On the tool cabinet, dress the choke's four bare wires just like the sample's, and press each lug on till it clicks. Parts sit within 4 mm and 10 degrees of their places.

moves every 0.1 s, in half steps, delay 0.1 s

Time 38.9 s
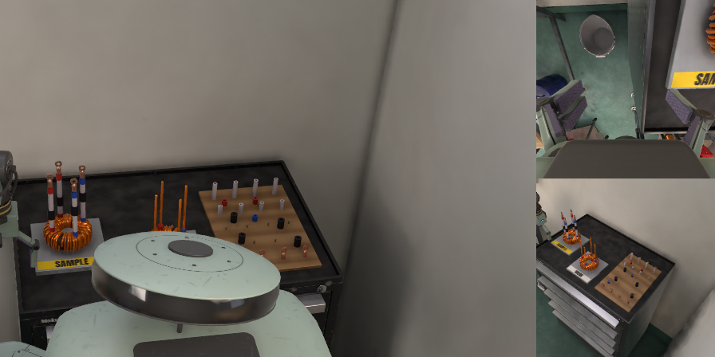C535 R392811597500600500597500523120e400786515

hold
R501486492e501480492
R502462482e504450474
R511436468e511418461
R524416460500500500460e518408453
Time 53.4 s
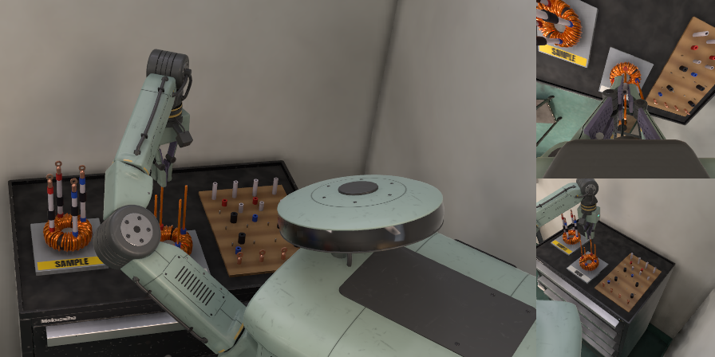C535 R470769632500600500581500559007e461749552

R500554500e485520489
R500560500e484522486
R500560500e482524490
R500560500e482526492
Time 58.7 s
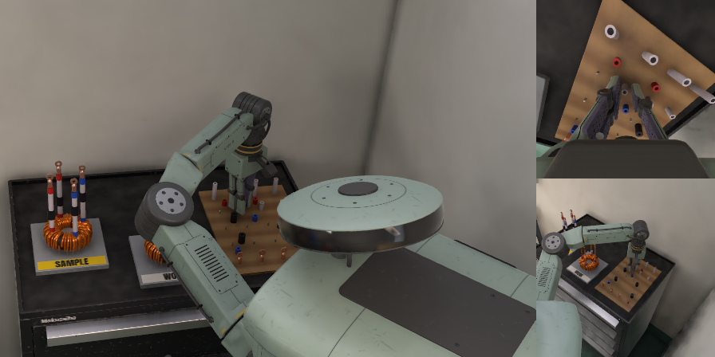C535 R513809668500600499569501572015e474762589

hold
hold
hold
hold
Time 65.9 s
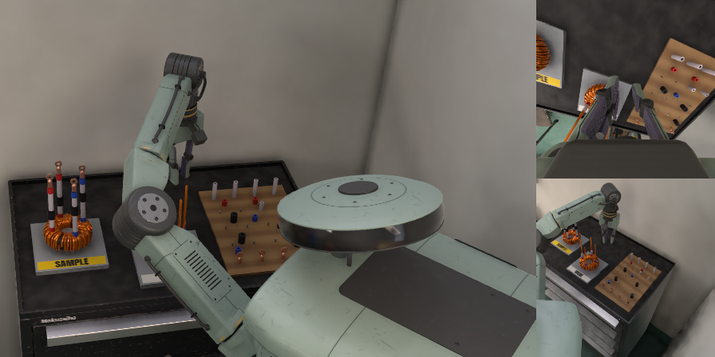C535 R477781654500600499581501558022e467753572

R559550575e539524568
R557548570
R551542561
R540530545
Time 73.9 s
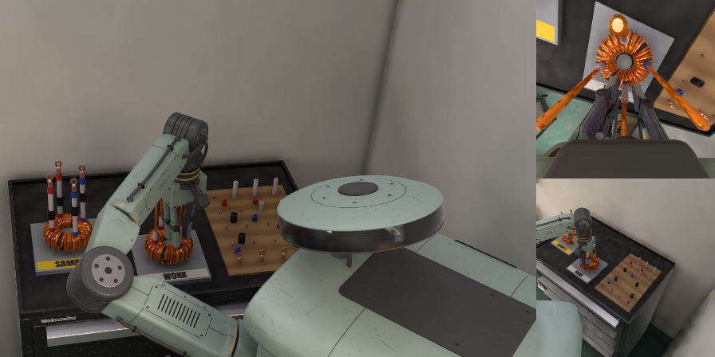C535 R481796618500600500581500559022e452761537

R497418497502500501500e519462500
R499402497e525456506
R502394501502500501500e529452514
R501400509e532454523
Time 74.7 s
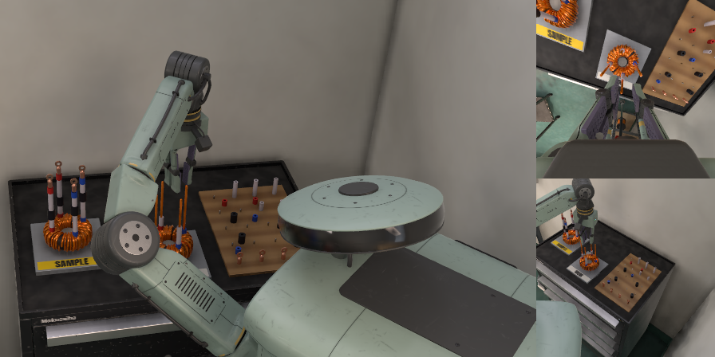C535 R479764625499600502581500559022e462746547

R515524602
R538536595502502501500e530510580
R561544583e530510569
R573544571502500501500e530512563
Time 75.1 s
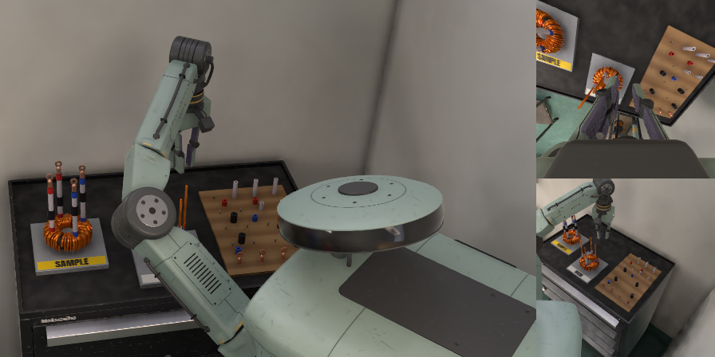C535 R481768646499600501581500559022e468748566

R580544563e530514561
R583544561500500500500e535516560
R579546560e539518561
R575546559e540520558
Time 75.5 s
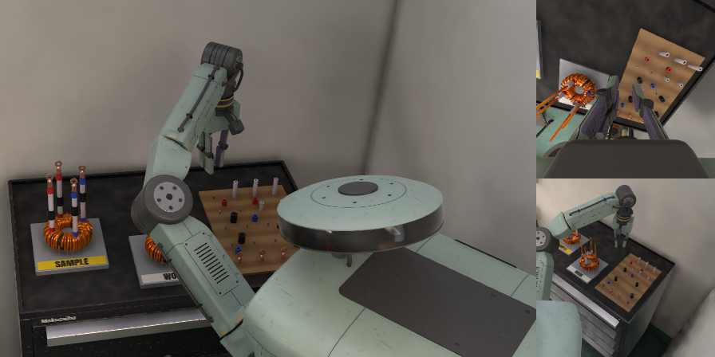C535 R497777661499600501581500559022e475751580

R579546560e546522559
R580544563e553522562
R579544560e556524559
R578544556500500500500e559524556
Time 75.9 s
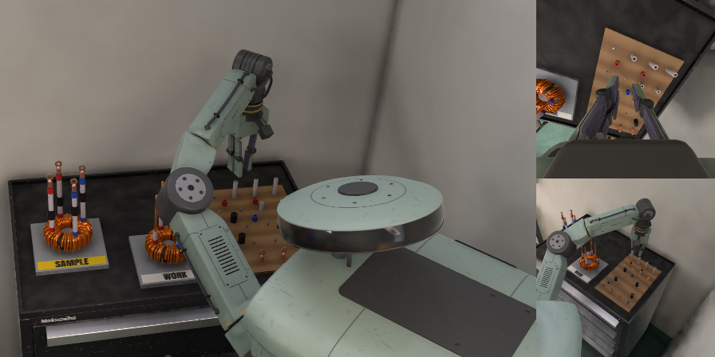C535 R513787674499600500581500559022e485755594

R571540553e560524547
R566536549501500498500e559524543
R545528536
R530518523
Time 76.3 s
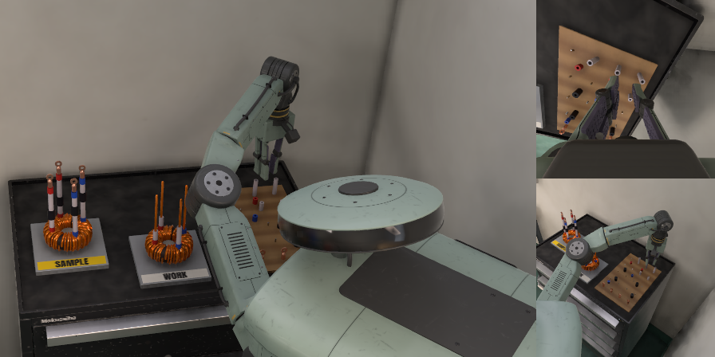C535 R529795686500600500581501559022e498760605

R516510514
R510506508
hold
hold
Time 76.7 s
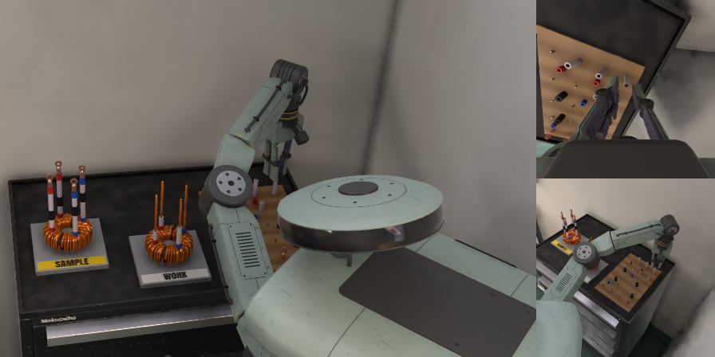C535 R533798689500600500581500559022e503763608

R500500500
hold
R500502500
R502516501
R502530501
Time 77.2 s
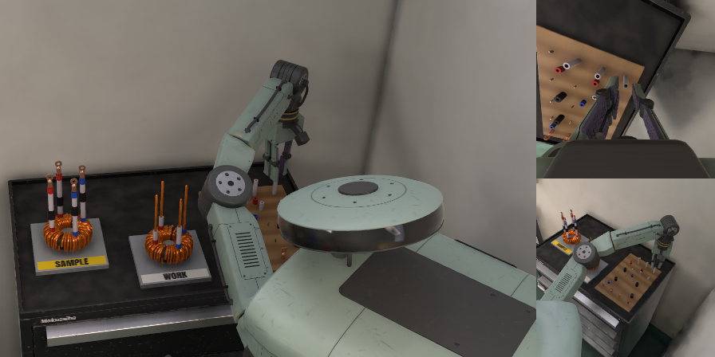C535 R533798689500600500581500559022e502763608

R502540501
R500540500
R500534500
R500522500e494504500
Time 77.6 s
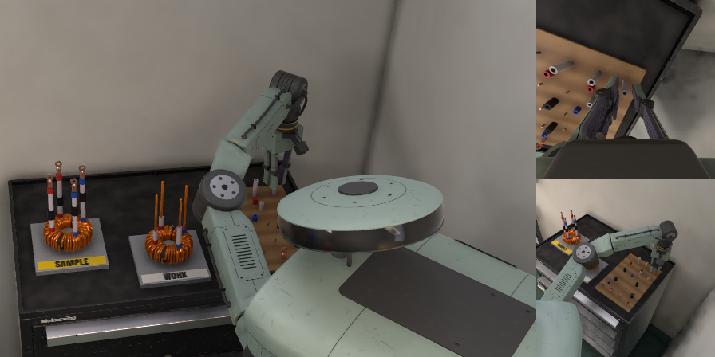C535 R534806689500600500581500559022e499766608

R500512500e498498499
hold
R500500500
R500500500500500500478
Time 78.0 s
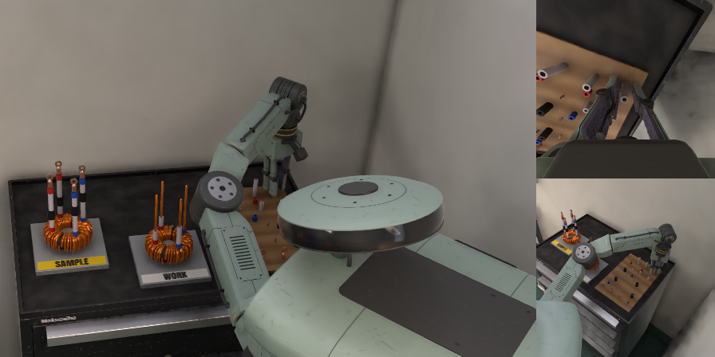C535 R534809689500600500581500559022e499767608

hold
R500500500
hold
hold
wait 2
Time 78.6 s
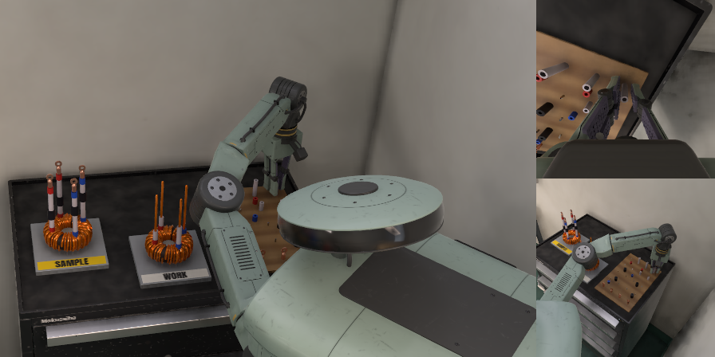C535 R534809689500600500581500559017e499767608

hold
hold
hold
hold
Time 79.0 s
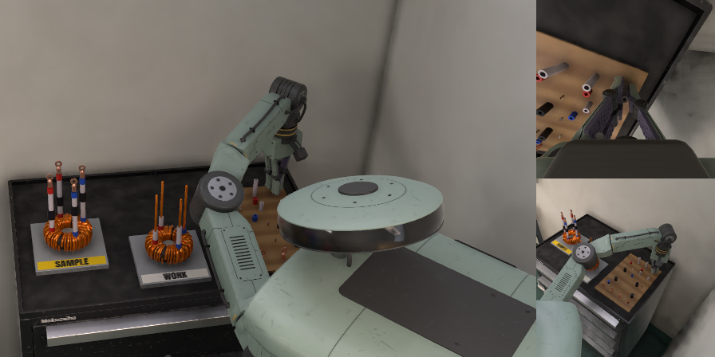C535 R534809689500600500581500559007e499767608

hold
R500476500
R498450499
R490426486
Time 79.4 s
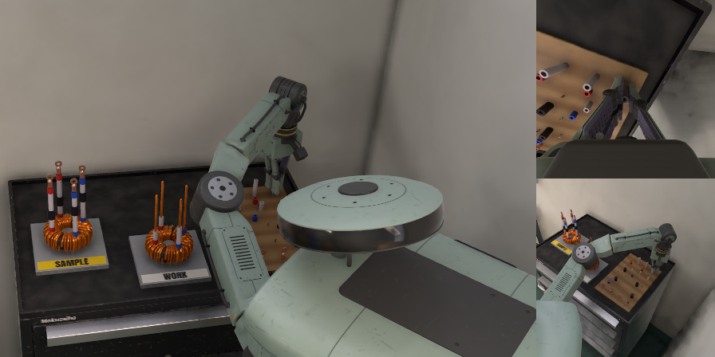C535 R534808689500600500581500559006e499766608

R478420470
R460426451e463456460
R445442437e442458447
R436452432e435466442
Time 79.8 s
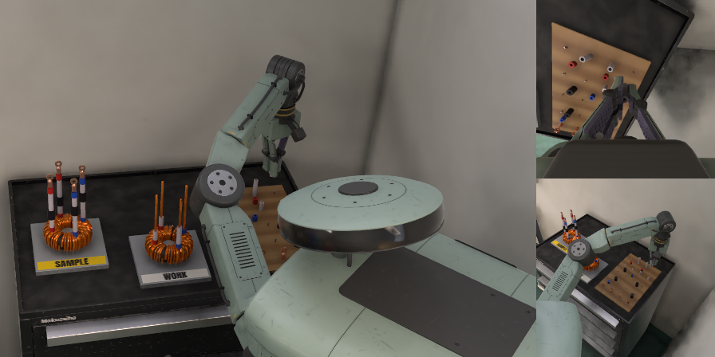C535 R529792683500600501581500559006e497759603

R436454432e441472444
R436454432e446474442
R438454433e450476441
R437454430e453478438
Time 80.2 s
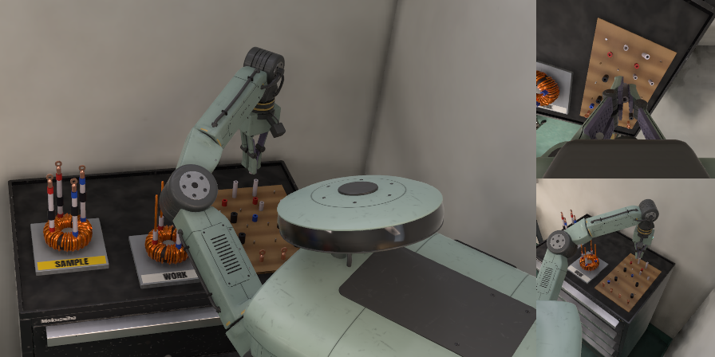C535 R516781669500600501581500559006e483752590

R435454428e456478435
R435456428
R436456432
R433462429
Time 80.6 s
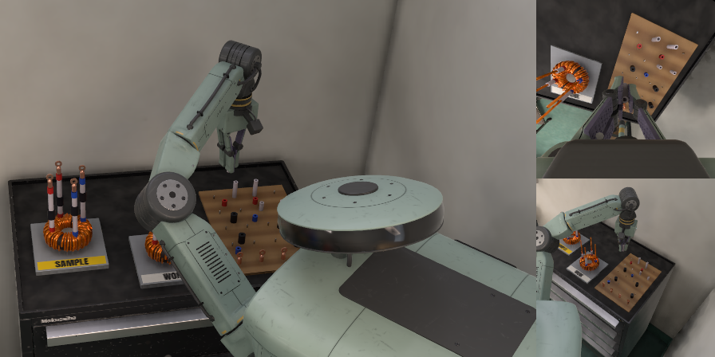C535 R503772654500600501581500559006e474747576

R434472427498498499500
R439484431e467498434
R446492440e475496437
R460498455e482498454
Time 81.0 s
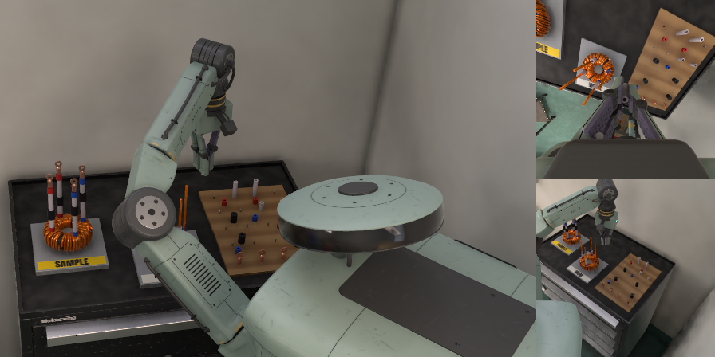C535 R489765638500600501580499559006e466747561

R472502470e487500470
R484504484
R492502493
R497500497
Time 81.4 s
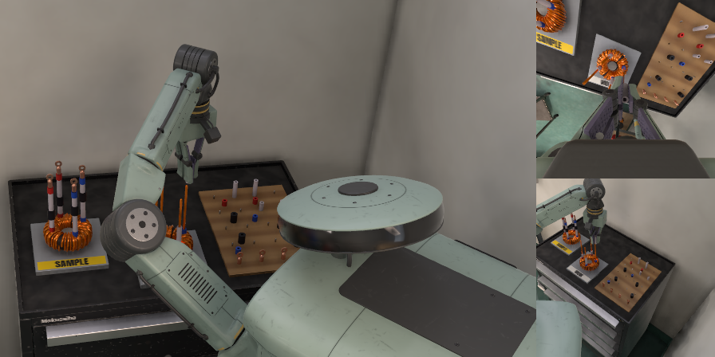C535 R483765631500600500580500559006e463747554

hold
hold
R500506500
R499512502
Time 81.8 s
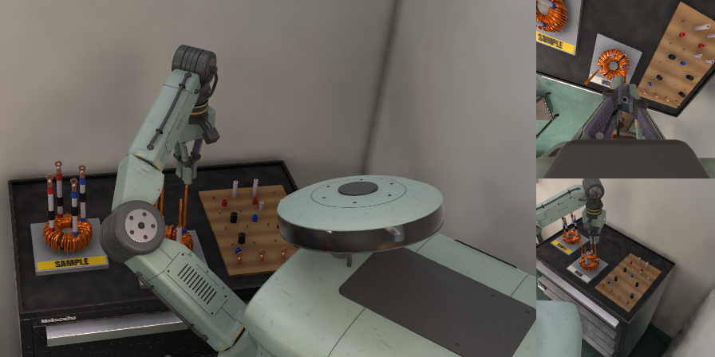C535 R483765630500600500580500559006e463747553

R497518501
R498520499
hold
hold
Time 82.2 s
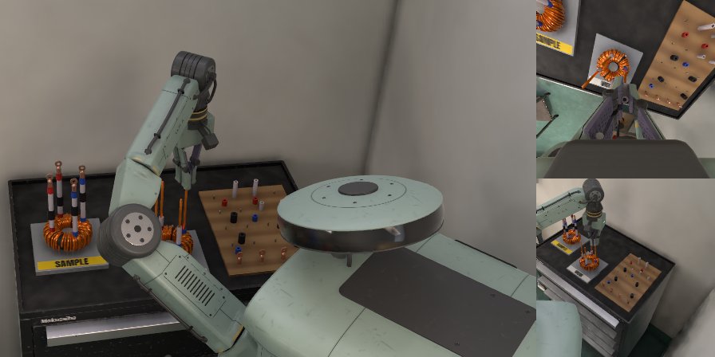C535 R482769630500600500580500559006e462748553

hold
R502520501
R502542501
R499554502e484520491
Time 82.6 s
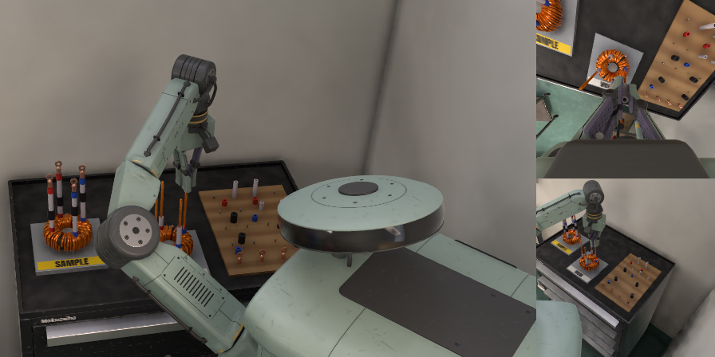C535 R483772630500600500580500559006e461749552

R499558502e485518489
R500558500e482522490
R498556499
R498556499
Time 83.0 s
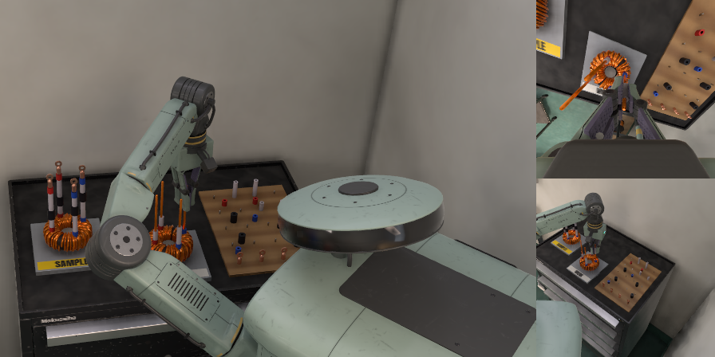C535 R483784631500600500581500559006e457754550

R500554500
R500544500
R498530499500500500521
R499516497
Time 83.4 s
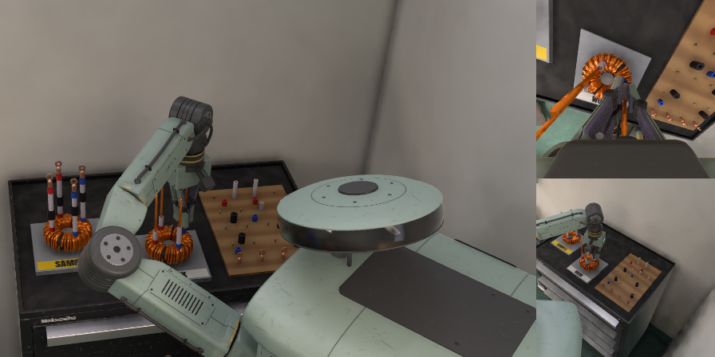C535 R482795631500600500580500559006e454759549

hold
R500500500
hold
hold
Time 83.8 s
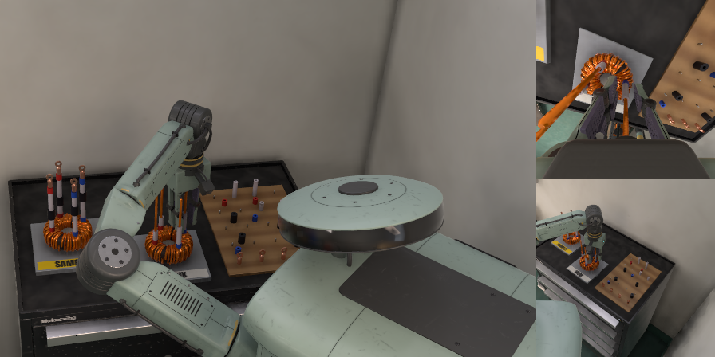C535 R482796630500600500580500559027e453761549

hold
hold
R499476502
R499450502e515472505
R499422502e525460508
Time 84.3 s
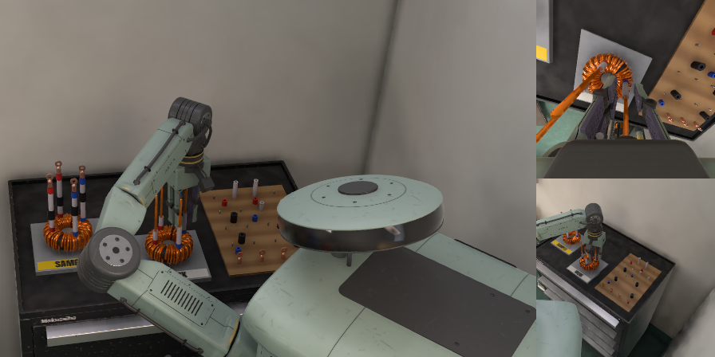C535 R482792631500600500580500559028e454760549

R499406502e530456512
R501394503e534452518
R502398507e536454525
R500432538e539470549
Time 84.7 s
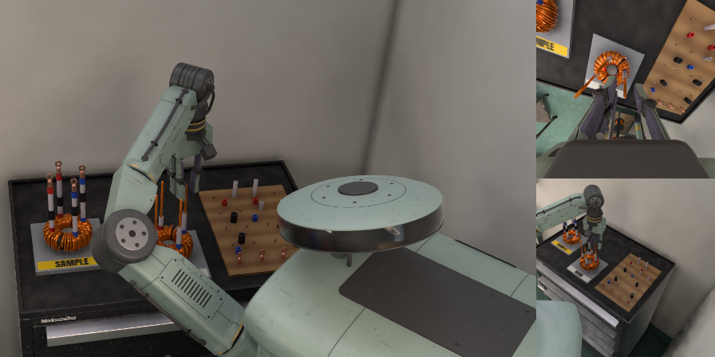C535 R482772631500600500581500559028e460751552

R501474572e539486572
R519520582e530504573
R542552571e517516556
R556570552
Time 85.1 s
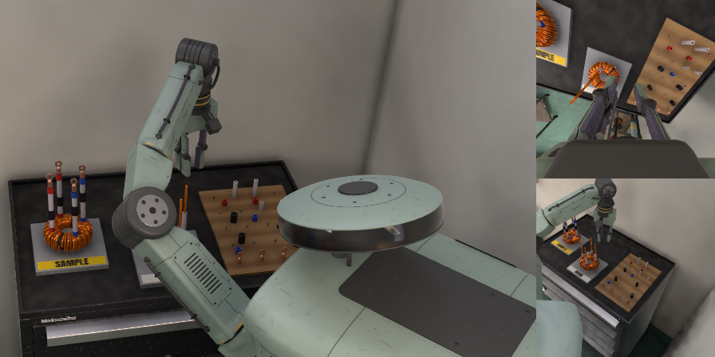C535 R484768643501600499581500559028e467747564

R565578539
R568580531502502501500
R565578528e503524530
R559572526e506518527
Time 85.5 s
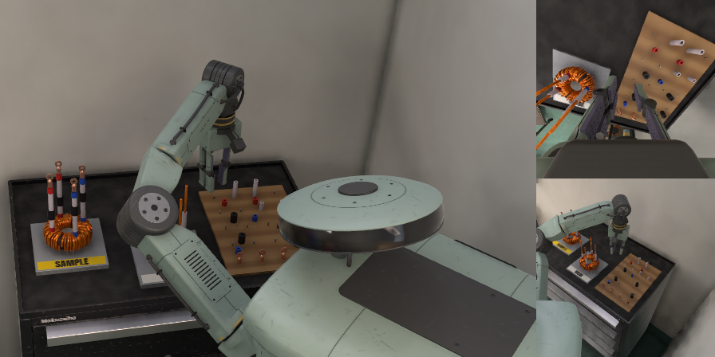C535 R498785653500600500581500559028e468753573

R552562522
R539544515
R526530511
R515516507
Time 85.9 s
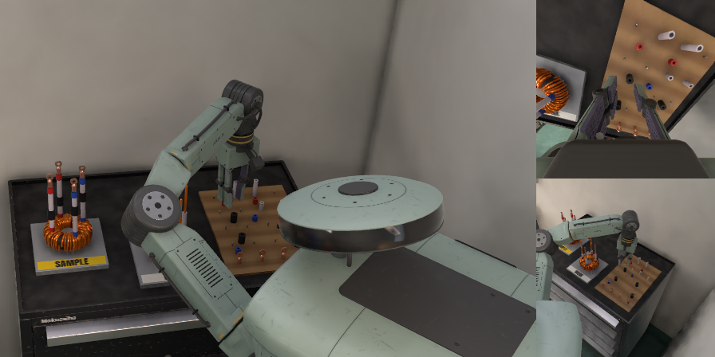C535 R508797658500600500581500559028e469757579

R509508503
R504502501
hold
hold
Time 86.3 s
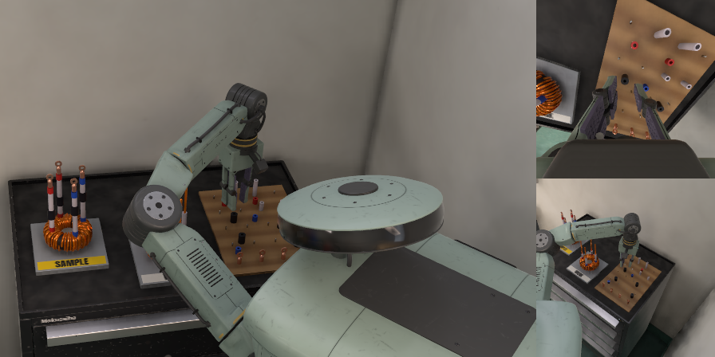C535 R510799658500600500581500559028e469758580

R500516500
R499532502
R497542501
R499540502
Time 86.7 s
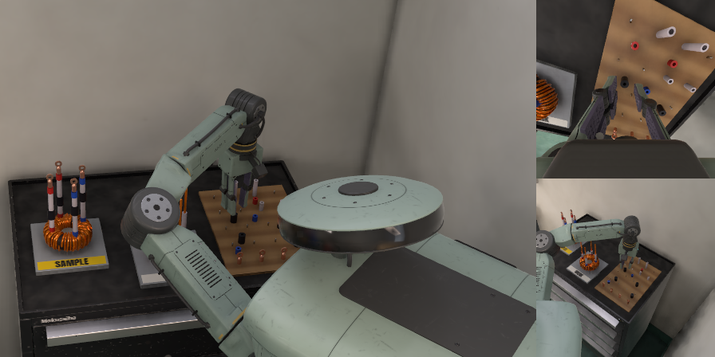C535 R510802658500600500581500559028e468760580

R500534500e494510500
R500522500
R498510499
hold
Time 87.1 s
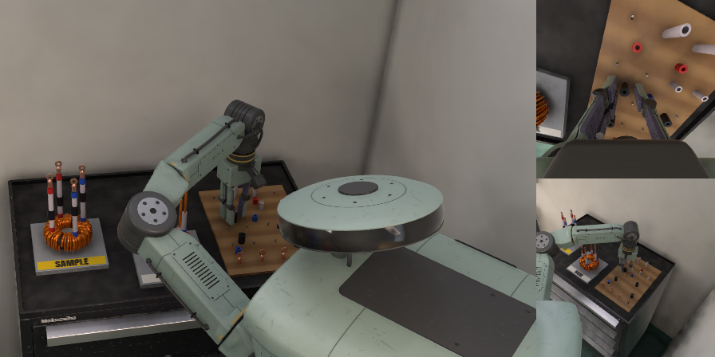C535 R510809659500600500581500559028e467762580

R500500500
R502500501500500500472
hold
R500500500
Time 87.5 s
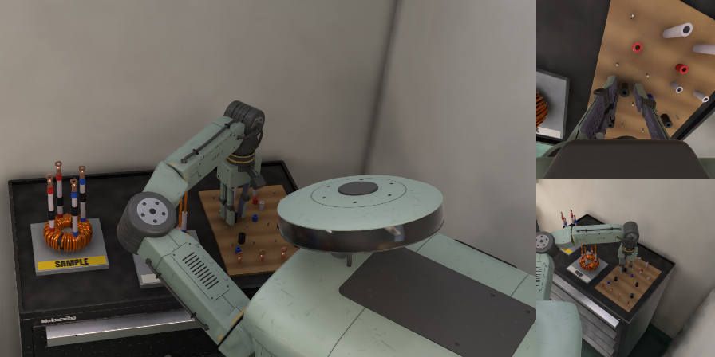C535 R510810659500600500581500559024e467763580

hold
hold
hold
hold
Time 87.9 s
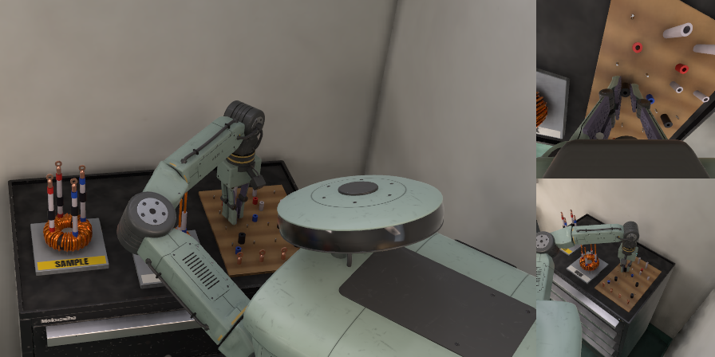C535 R510810659500600500581500559014e467763580

hold
hold
hold
R495474496
R489444490
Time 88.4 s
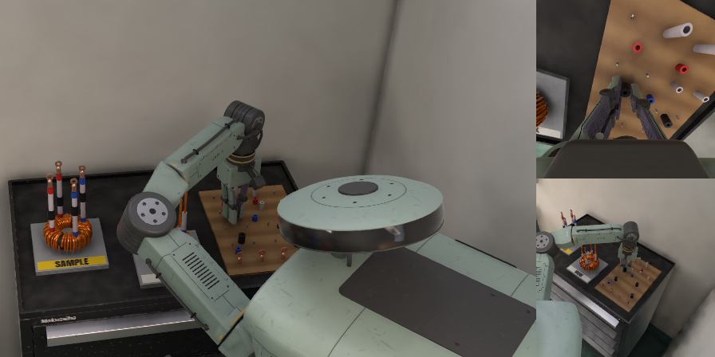C535 R510809658500600500581500559013e467763580

R473422480e503466478
R457412471e499460464
R442414464
R435420460
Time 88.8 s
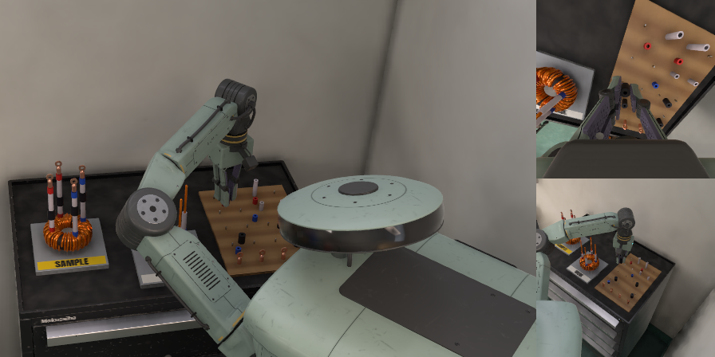C535 R503792654500600501581500559013e467756575

R434424457497498501500
R435426455e496472456
R434426457e499472460
R432430458500498500500e497478463
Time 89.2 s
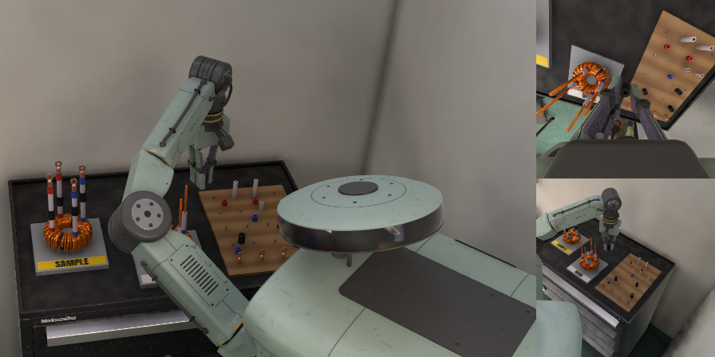C535 R489776644500600500580500559013e465751565

R425448458e494486462
R423466458e492486455
R440486465e492490461
R464496475e494496475
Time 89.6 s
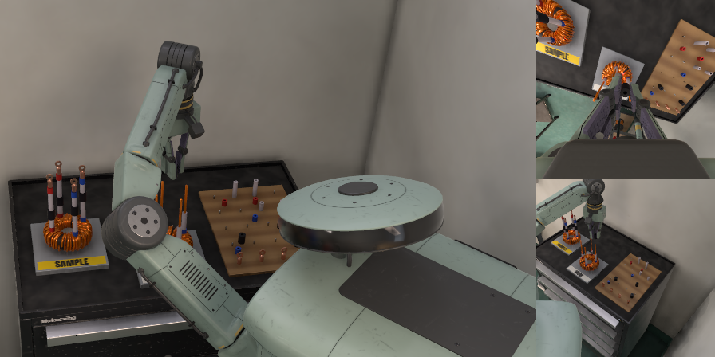C535 R475766636500600501580499560013e464747556

R481502487e496500486
R487500494
R494500498
hold
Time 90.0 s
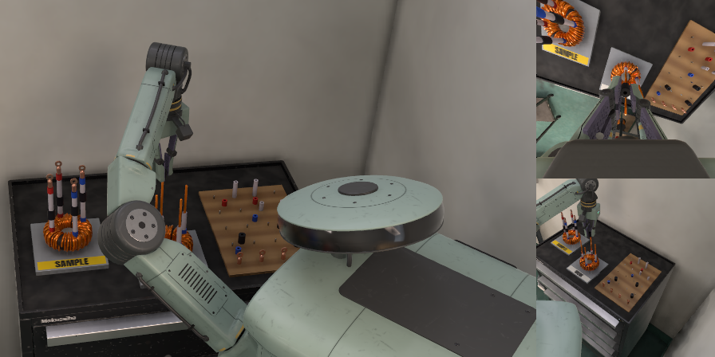C535 R469766632500600500580500560013e463747552

hold
hold
R501506503
R503510503
R502516501
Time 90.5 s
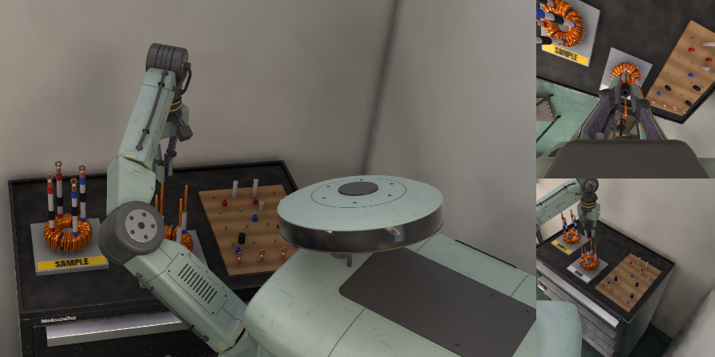C535 R470766632500600500580500560013e463747552

R501516498
R501510498
hold
R500500500
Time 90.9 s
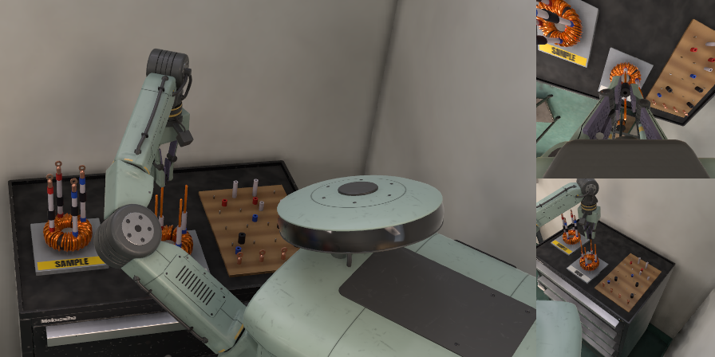C535 R470769632500600500580500560013e461748552

hold
R500504500
R500520500
R498540499
R497554501
R499558502e483520488
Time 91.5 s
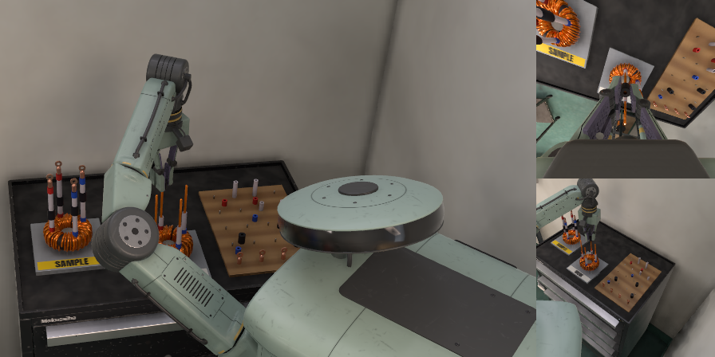C535 R470773632500600500580500560013e460750551

R500560500e484520486
R501558498e483522488
R501546498
R503530499500500500515
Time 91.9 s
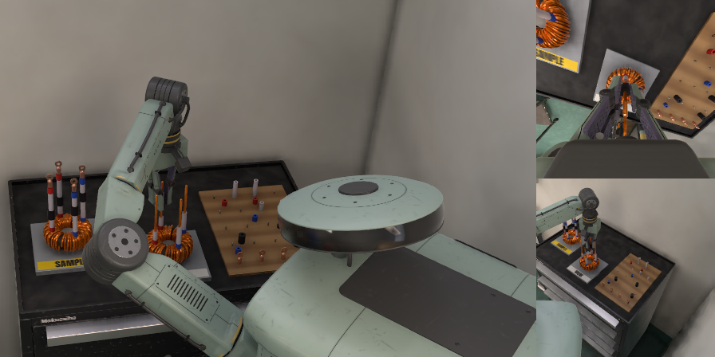C535 R470786632500600500580500560013e456755548

R501514498
R500504500
hold
hold
